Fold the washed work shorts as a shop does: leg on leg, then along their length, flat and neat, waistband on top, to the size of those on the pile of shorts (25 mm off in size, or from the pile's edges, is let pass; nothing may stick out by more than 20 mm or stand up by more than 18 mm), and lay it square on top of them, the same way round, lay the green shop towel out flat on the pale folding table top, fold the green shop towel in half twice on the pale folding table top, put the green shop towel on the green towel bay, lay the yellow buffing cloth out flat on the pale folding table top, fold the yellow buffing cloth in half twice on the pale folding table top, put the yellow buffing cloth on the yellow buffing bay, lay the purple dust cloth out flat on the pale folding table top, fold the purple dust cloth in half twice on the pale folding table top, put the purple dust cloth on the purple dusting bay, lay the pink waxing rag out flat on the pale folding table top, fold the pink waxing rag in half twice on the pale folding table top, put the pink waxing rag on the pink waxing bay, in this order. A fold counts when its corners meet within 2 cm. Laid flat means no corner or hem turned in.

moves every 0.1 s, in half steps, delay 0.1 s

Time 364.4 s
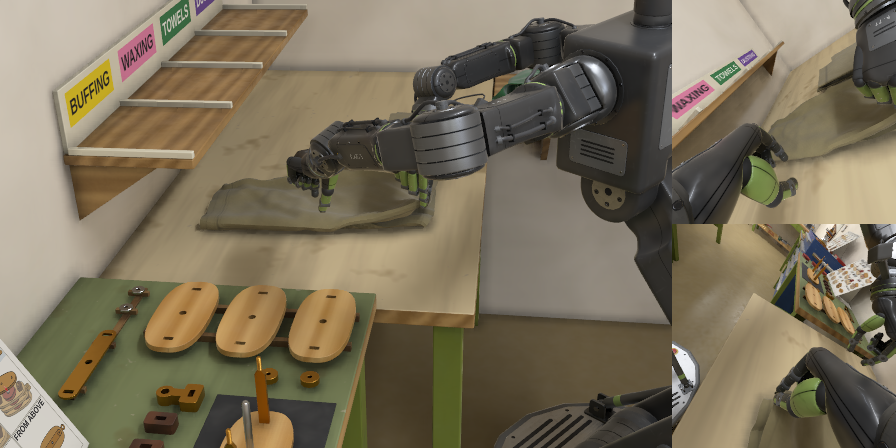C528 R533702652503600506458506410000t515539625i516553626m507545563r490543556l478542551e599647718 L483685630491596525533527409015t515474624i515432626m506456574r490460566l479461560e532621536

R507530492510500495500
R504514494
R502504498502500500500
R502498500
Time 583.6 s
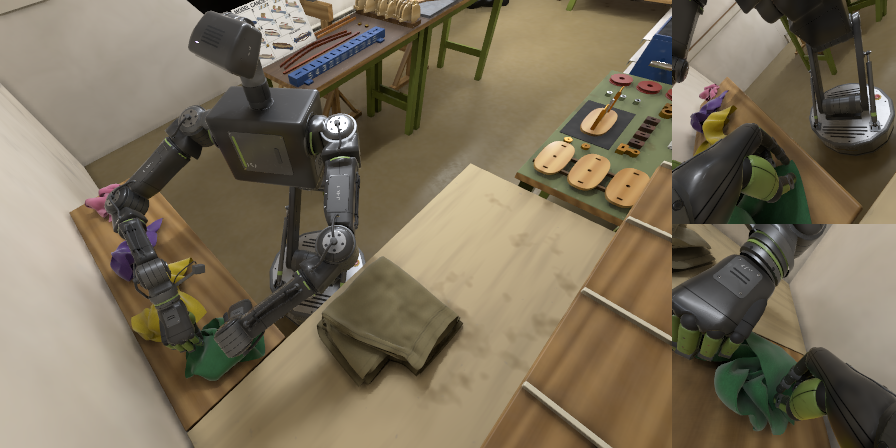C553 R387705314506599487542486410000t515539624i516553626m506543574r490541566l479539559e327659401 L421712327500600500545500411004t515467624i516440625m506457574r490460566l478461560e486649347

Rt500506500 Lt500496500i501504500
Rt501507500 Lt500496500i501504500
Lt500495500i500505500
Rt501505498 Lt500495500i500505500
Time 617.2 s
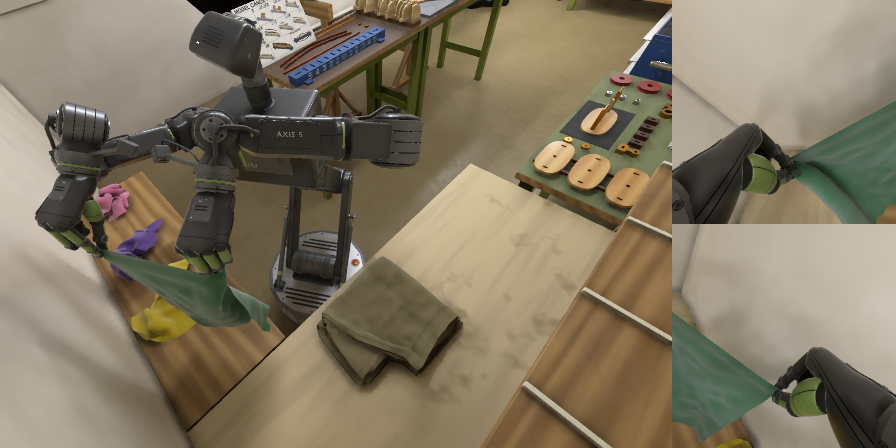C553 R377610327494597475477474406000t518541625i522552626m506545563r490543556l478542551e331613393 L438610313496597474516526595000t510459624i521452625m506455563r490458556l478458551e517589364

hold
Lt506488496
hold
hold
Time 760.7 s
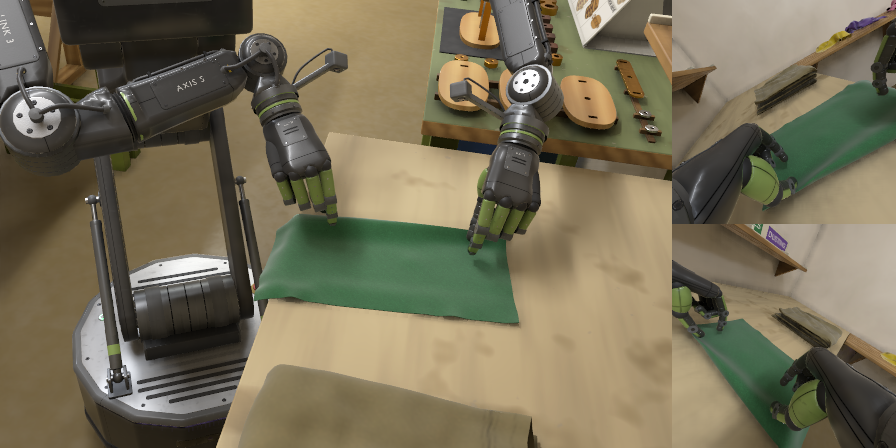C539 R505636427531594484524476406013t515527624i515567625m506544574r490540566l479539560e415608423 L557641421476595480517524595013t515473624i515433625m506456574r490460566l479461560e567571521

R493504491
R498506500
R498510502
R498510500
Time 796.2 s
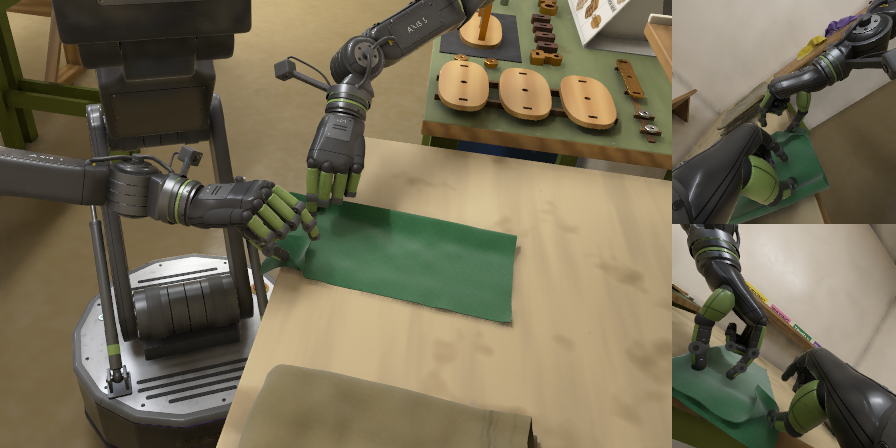C539 R495637411574564480562423483029t515516624i515576625m506544575r490540566l479539560e371608417 L501641435488597477514525596013t515473624i515433625m506456574r490460566l479461560e565580519

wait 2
R498500500t499496500
hold
R498498500500500500500
R496494500
R494494500t499496499
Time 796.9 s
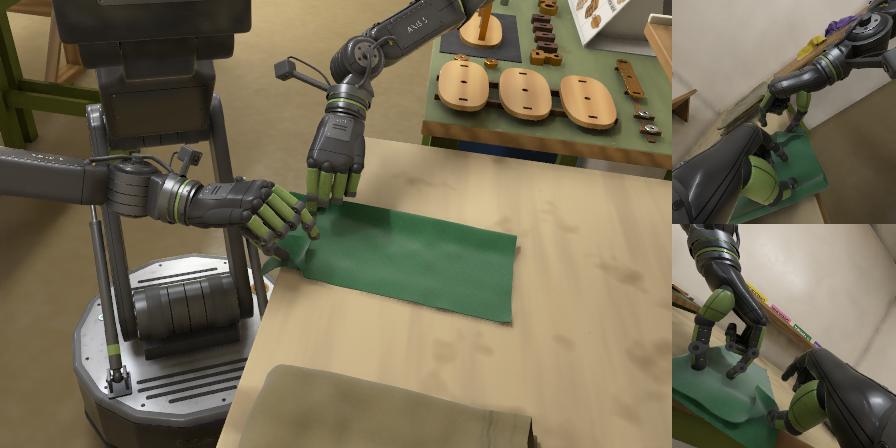C539 R495637411574564480562423483028t515516625i515576625m506544575r490540566l479539560e371608417 L501641435488597477514525596013t515473624i515433625m506456574r490460566l479461560e565580519

R490494501t499498499
R482496503
R476498504t500502500 L498498500
R472498504t501504500 L498496502
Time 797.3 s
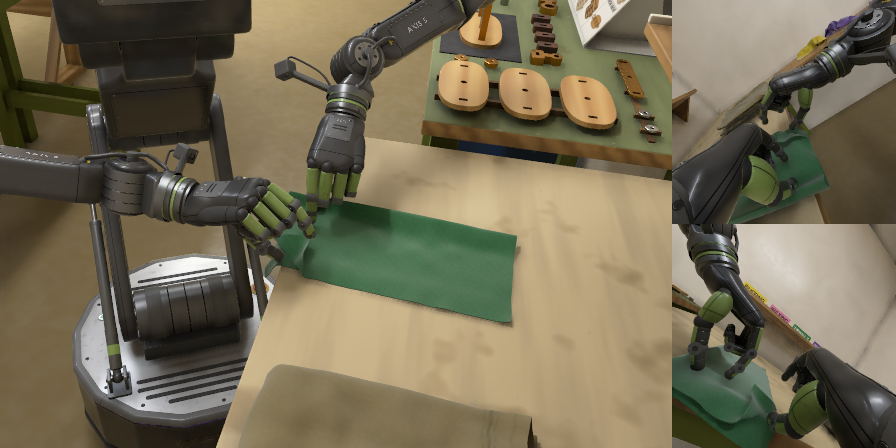C539 R493637411574564480562423483031t514513624i515576625m506544575r490540566l479539560e369607417 L501641435488597477514525596014t515473624i515433625m506456574r490460566l479461560e565580519

R468500502 L498492502
R466504500e469498508 L498486502
R464510496 L498482500500500500500t500500501
R466514496 L498476500t501497500
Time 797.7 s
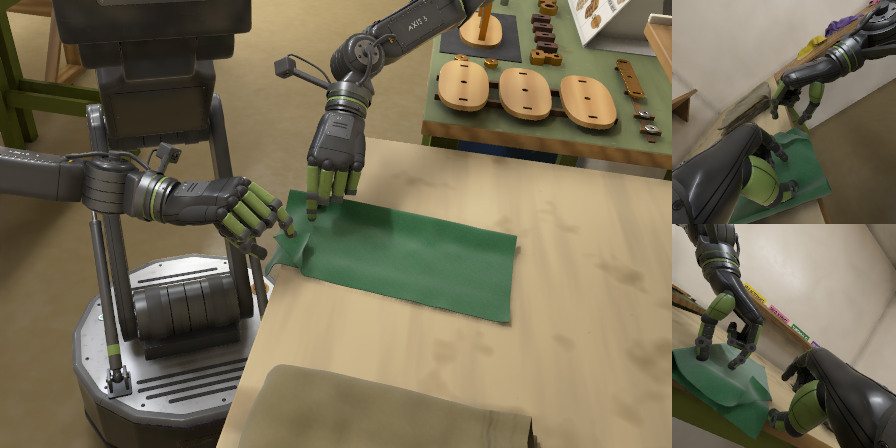C539 R487637412574564480562423483028t515517624i515576625m506544575r490540566l479539560e363607419 L501640436488597477514525596017t514477625i515433625m506456574r490460566l479461560e566580520

R472518498 L500474500t501496499
R476520498 L500476502
R482516499 L498482502
R488510499 L498490500
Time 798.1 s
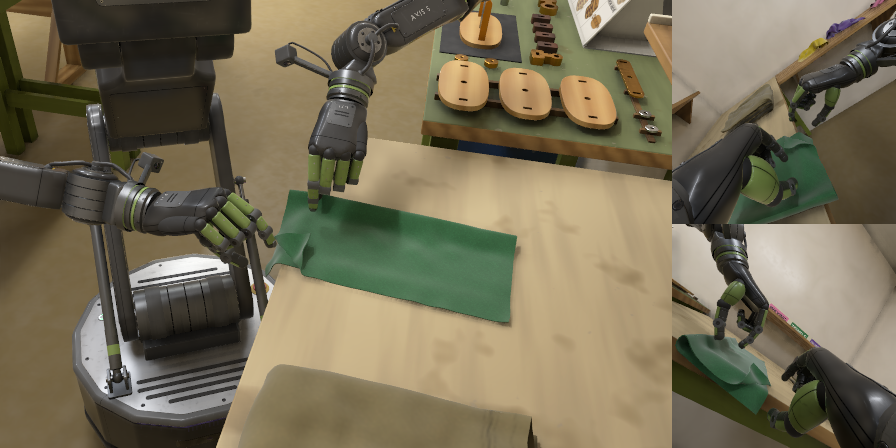C539 R481641411574564480562423483028t515517624i515576625m506544575r490540566l479539560e357609423 L501635436488597477514525596014t515473624i515433625m506456574r490460566l479461560e566577520

hold
hold
L498498502
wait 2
R500496500
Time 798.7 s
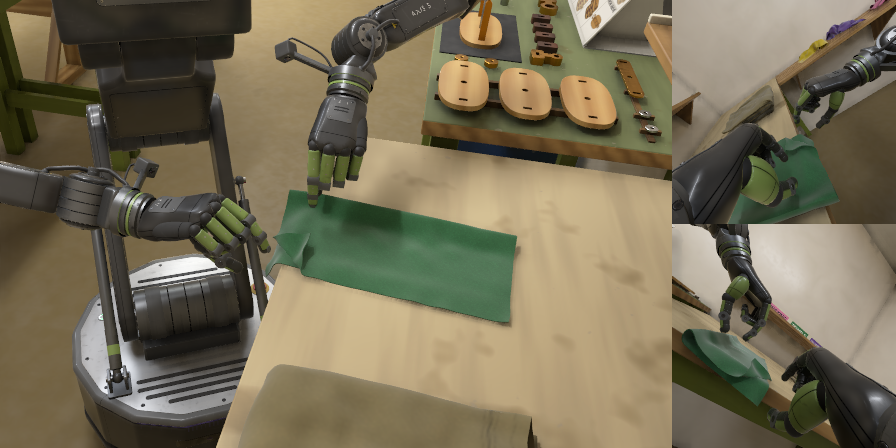C539 R480643411574564480562423483028t515517624i515576625m506544575r490540566l479539560e356610424 L501634436488597477514525596013t515473624i515433625m506456574r490460566l479461560e566577520

hold
hold
hold
R490498499 L504498496504500498500
R480498497 L511498493508500499500
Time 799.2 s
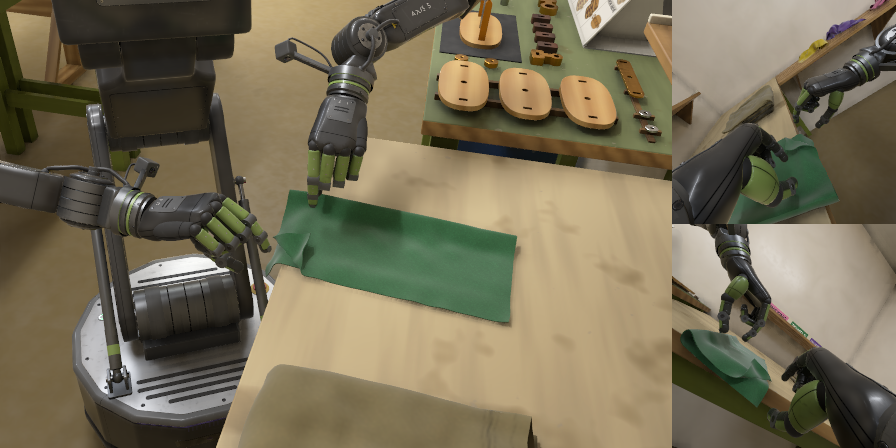C539 R480642410574564480562423483028t515517624i515576625m506544575r490540566l479539560e356610424 L501634436488597477514524596013t515473624i515433625m506456574r490460566l479461560e566577520

R472498494 L515498489512500499500
R468498492 L515498487516500497500
R465498488 L513498483518500497500
R465498486 L511500483520500497500
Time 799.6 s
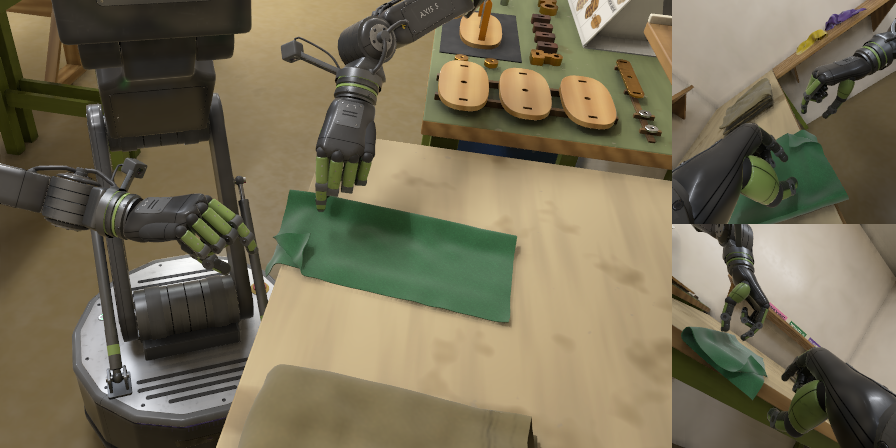C539 R475642409574564480562423483028t515517624i515576625m506544575r490540566l479539560e352608425 L505635434489598486514516598013t515473624i515433625m506456574r490460566l479461560e566576518

R467496486 L507506484518500497500
R469494486 L503510488516500497500
R473494484 L499514492516500497500
R477494484 L494518494516500497500
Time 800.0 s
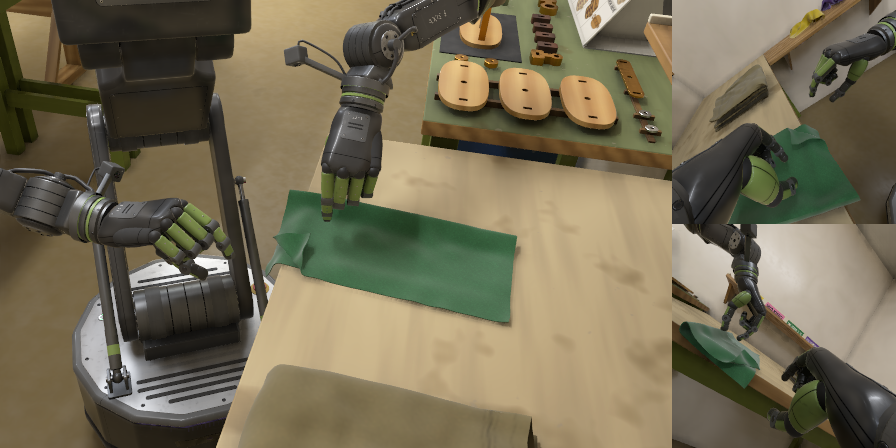C539 R468642406574564480562423483028t515517624i515576625m506544575r490540566l479539560e346604425 L507636431491600499514502599013t515473624i515433625m506456574r490460566l479461560e566577511

R479496487 L494516494514500497500
R483496491 L493510491512500497500
R486498495 L489504491
R492498497 L483500489
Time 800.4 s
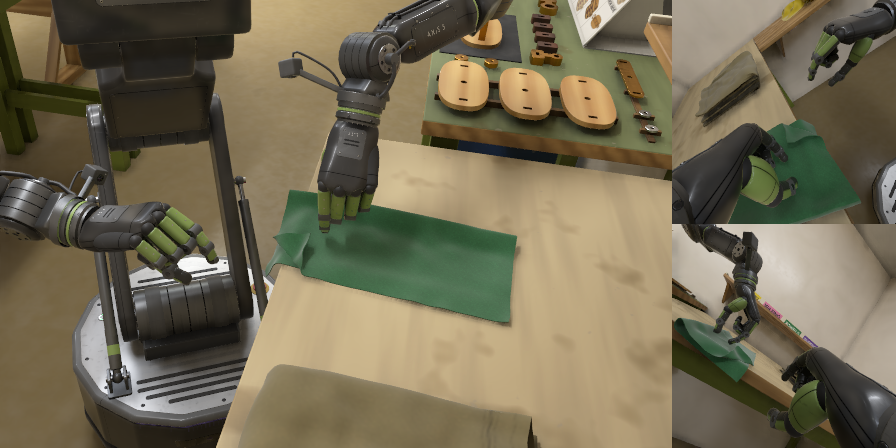C539 R463641403574564480562423483028t515517624i515576625m506544575r490540566l479539560e344600424 L506640429493599511514491599013t515473624i515433625m506456574r490460566l479461560e565580503

R494498500 L479498487
R496498500 L475500486
R496498500 L473500484
R496498500 L471498484
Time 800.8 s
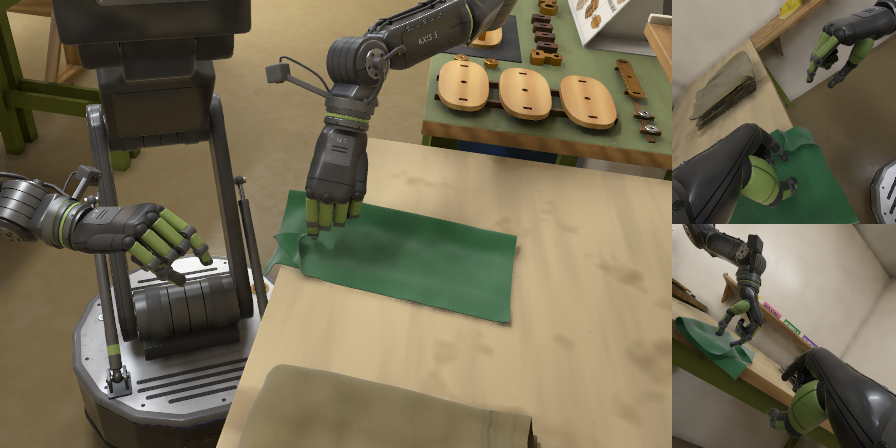C539 R462641402574564480562423483028t515517624i515576625m506544575r490540566l479539560e343599424 L501640426493599511514490598013t515473624i515433625m506456574r490460566l479461560e563582498

L471498486e490506467
L473500488
L477500486
L477498484
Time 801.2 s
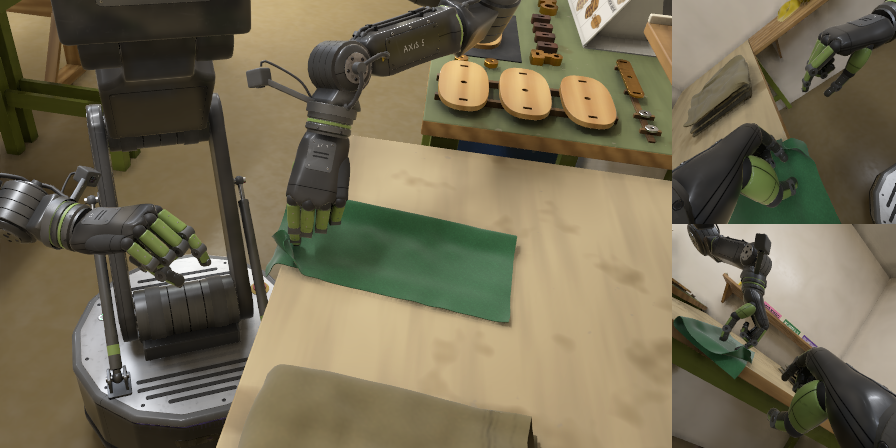C539 R462641402574564480562423483028t515517624i515576625m506544575r490540566l479539560e343599424 L495641422493599511514490598013t515473624i515433625m506456574r490460566l479461560e560585490

L477498486
L479498491
L480500493
L480502493
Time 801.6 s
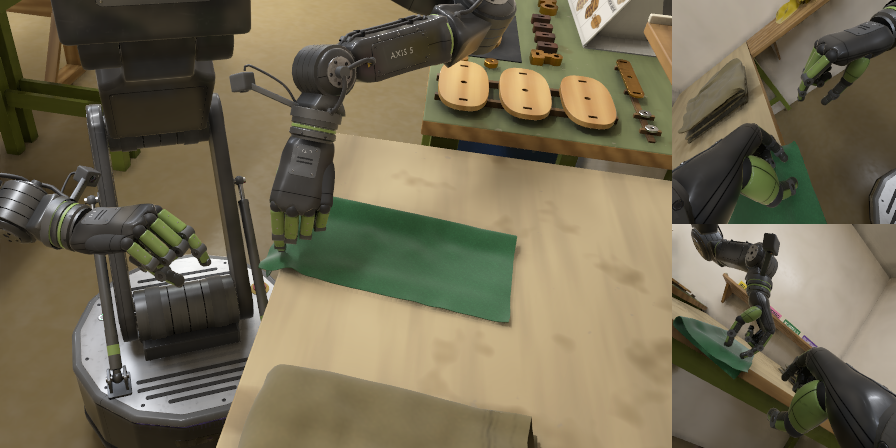C539 R462641402574564480562423483028t515517624i515576625m506544575r490540566l479539560e343599424 L491641420493599511514490598013t515473624i515433625m506456574r490460566l479461560e559586486

L484506495
L484506497
L484504497
L482502497
